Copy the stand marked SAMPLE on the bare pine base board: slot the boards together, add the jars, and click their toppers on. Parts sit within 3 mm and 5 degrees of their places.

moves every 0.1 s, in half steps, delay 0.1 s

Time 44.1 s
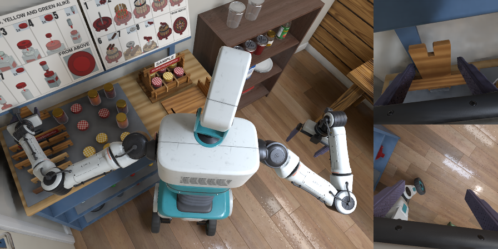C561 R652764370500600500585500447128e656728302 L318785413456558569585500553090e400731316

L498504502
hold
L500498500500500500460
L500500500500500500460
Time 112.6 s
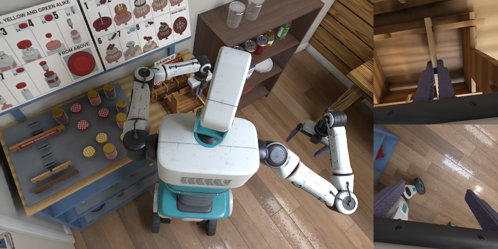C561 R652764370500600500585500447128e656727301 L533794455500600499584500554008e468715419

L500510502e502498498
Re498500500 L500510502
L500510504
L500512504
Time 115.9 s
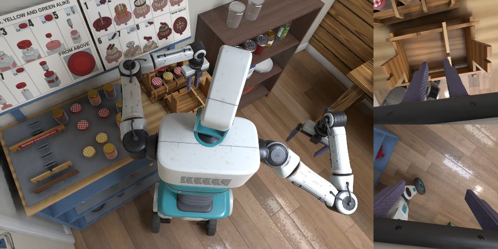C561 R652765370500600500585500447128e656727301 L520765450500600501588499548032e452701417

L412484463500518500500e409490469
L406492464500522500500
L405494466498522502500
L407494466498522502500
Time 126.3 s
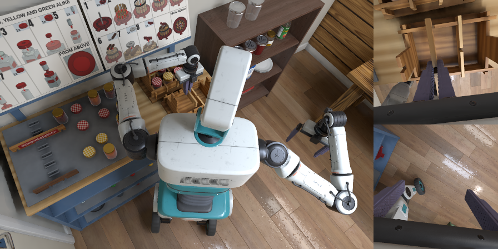C561 R652765370500600500585500447128e656728301 L518774445500600500584500554008e448709416

L496558503
L496530501
hold
hold
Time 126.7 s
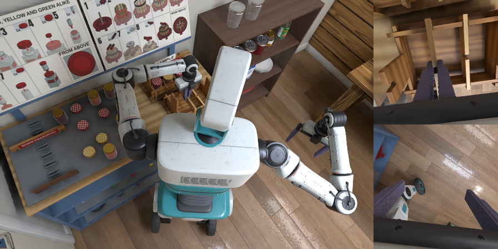C561 R652765370500600500585500447128e656728301 L517784445501600500585500553008e448714416

hold
hold
L498502502500500502500
L498504502
L500508502
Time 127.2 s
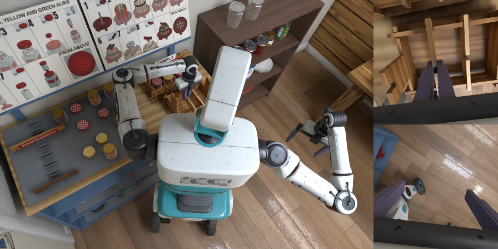C561 R652765370500600500585500447128e656728301 L517784445500600500585500553008e448714416

L500510500
L500510500
L498510500
L498510500
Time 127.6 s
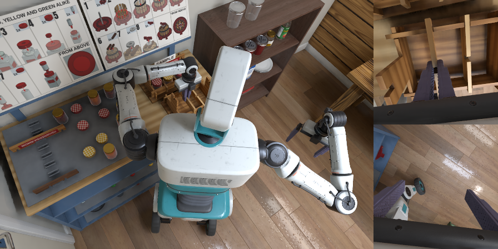C561 R652765370500600500585500447128e656728301 L517787445500600500585500553008e448715416

L500510500
L500508500
L500508500
L500510500
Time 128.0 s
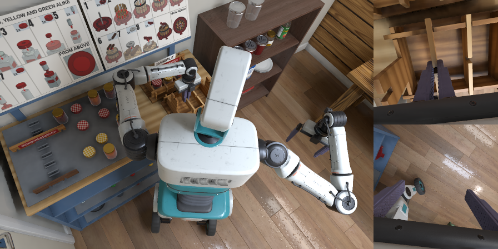C561 R652765370500600500585500447128e656728301 L517789445500600500585500553008e448716416

L500510500
L500510500
L500508500
L500508500
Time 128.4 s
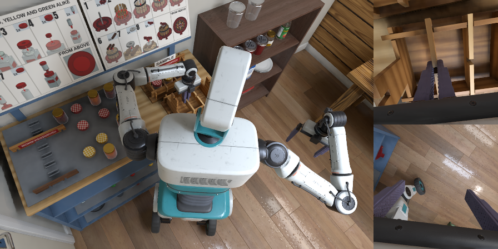C561 R652765370500600500585500447128e656728301 L517791445500600500585500553008e448717416

L500510500
L500500500500500500500
hold
hold
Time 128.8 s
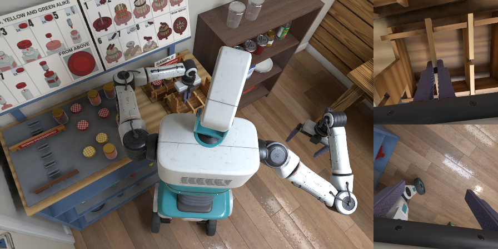C561 R652765370500600500585500447128e656728301 L517791445500600499585500553008e448717416

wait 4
L500500498500498502500
L502498498
L502500498
L500504500
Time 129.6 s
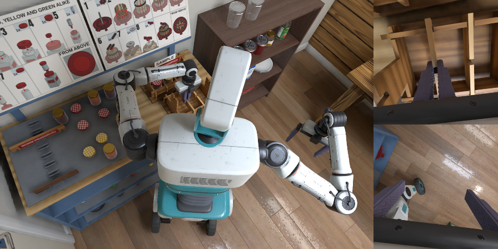C561 R652765370500600500585500447128e656728301 L517791445499600499584501554008e449717416

L500508500
L500508500
L500508500
L500508500
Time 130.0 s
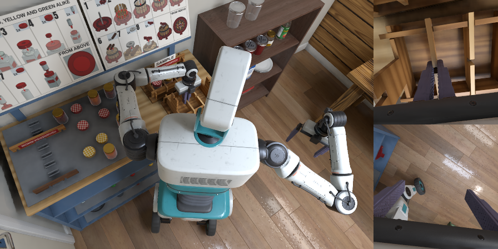C561 R652765370500600500585500447128e656728301 L517792445499600499584501554008e449718416

L500508500
L500508500
L500508500
L500508500
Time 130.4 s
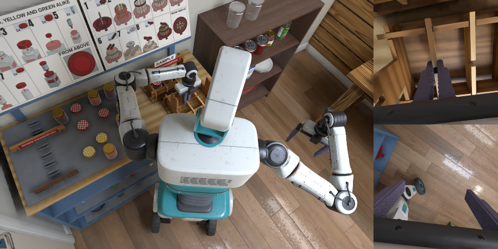C561 R652765370500600500585500447128e656728301 L517794445499600499584501554008e449719416

L498508500
L498508500
L500508500
L500506500
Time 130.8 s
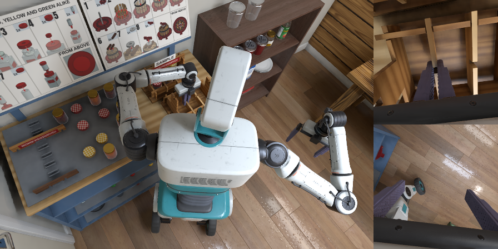C561 R652765370500600500585500447128e656728301 L517796445499600499584501554008e449720416

L500508500
L500510500
L500500500
hold
hold
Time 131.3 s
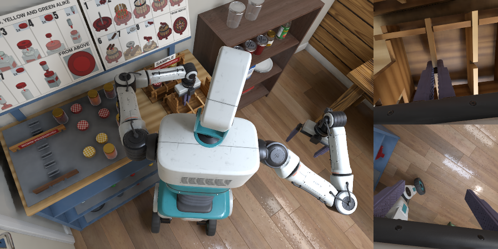C561 R652765370500600500585500447128e656728301 L517796445499600499584501554008e449720416

hold
hold
hold
L500500500500500500524
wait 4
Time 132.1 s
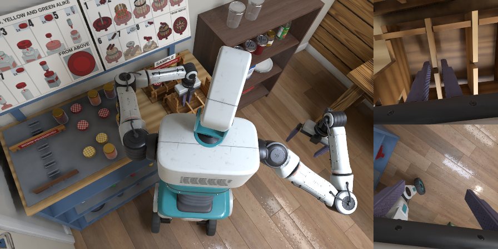C561 R652765370500600500585500447128e656728301 L517796445499600499584501554032e449720416

hold
L500492500
L502460500
L502426500
L502414500
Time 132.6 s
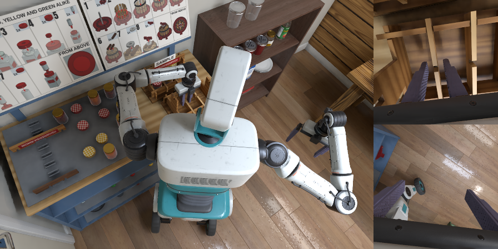C561 R652765370500600500585500447128e656728301 L517790445499600499584501554032e449716416

L500424500
L500456498
L500486498
L500500500
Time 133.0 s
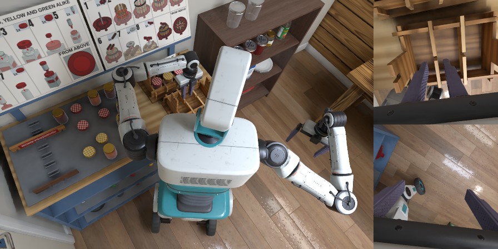C561 R652765370500600500585500447128e656728301 L517777445499600499584501554032e448712416

hold
L498496500
L492480497
L483460494502502500500e480474496
